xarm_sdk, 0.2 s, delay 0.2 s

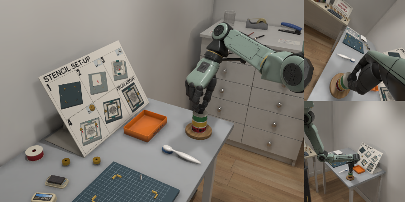R 400 -275 116, 1 -1 -100, 61 79 0, 13, tips 20 34 148, 21 78 150, 8 54 76, -13 52 67. Camera 422 639 658, 14 -85 -50, -99 -17 0
arm.set_servo_cartesian([399.6, -275.2, 116.5, -180.0, 0.6, 142.4])
arm.set_gripper_position(94)
arm.move_thumb(19.9, 34.0, 148.5)
arm.move_index(20.9, 77.8, 149.9)
arm.move_middle(8.3, 53.8, 75.9)
arm.move_ring(-13.4, 52.2, 67.4)

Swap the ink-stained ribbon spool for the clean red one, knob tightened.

arm.set_servo_cartesian([399.4, -275.3, 116.3, -180.0, -0.1, 149.9])
arm.set_gripper_position(109)
arm.move_thumb(19.5, 32.7, 148.6)
arm.move_index(20.6, 78.9, 149.9)
arm.move_middle(8.3, 53.6, 76.5)
arm.move_ring(-13.4, 52.3, 67.5)
